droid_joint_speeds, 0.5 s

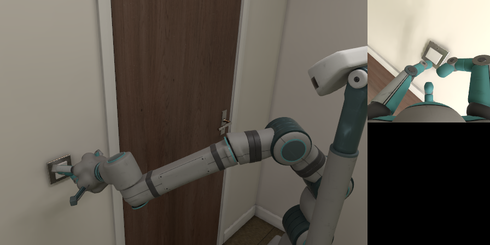R joints -47 -7 43 80 -77 39 103, 650 399 1164, 88 5 -47, 47 -6 88, 20, tips 0 0 179, 25 15 132, -25 15 132. Camera -195 814 1775, 60 -67 -42, -73 -68 3

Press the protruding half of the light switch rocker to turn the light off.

[0.07, 0.17, -0.06, -0.15, 0.03, -0.06, -0.08, 0.89, 0.000, 0.000, 0.000, 0.000, 0.000, 0.000, 0.000, 0.000, 0.000]
